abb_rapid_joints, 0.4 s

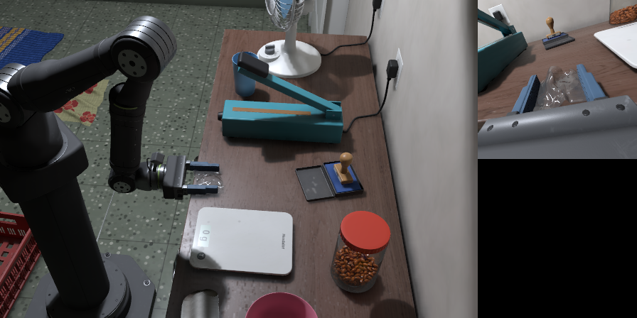R joints -31 65 126 162 100 -4, 391 302 831, 66 75 -2, 75 -66 0, 64. Camera 1104 -221 1759, -55 46 -70, 64 77 0
MoveAbsJ [-31.0,65.5,125.9,162.0,99.8,-3.5], vmax, fine, tool0;
g_MoveTo 64.4;

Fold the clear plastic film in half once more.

MoveAbsJ [-29.9,65.8,125.5,161.0,99.4,-3.8], vmax, fine, tool0;
g_MoveTo 77.6;
